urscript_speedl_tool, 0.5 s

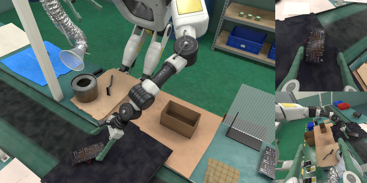R -235 484 1003, 69 50 -53, -62 2 -78, 124. L -188 875 498, -64 74 -21, -30 0 95, 124. Camera 1658, 0 72 69, 100 0 0

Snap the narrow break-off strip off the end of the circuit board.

speedl(in_tool([0.000, -0.001, 0.001, 0.00, 0.00, 0.00]), a=5) # right
rq_move(0) # right
speedl(in_tool([0.019, -0.045, 0.018, 0.04, 0.00, -0.04]), a=5) # left
rq_move(64) # left
